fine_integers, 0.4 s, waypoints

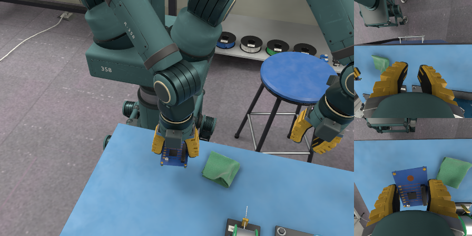R 474 187 68, 0 -1 -100, -14 99 -1, 55. L 413 467 117, -4 -20 -98, 20 96 -20, 24. Camera 908 298 648, -66 -17 -73, -25 97 1
47377,18665,6765,2274,-31301,90,5499,41280,46652,11668,-3250,-30917,3150,2361

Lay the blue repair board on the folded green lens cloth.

46464,27793,5689,2150,-31363,9,4889,41248,46644,11680,-3245,-30907,3154,2113
